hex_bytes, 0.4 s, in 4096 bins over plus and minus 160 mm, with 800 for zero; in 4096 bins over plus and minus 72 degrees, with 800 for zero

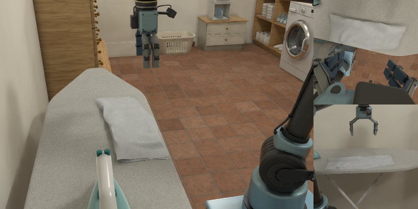R -30 319 971, 0 100 0, -20 1 98, 120. Camera 1409, 0 44 90, 100 0 0

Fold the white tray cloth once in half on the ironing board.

done
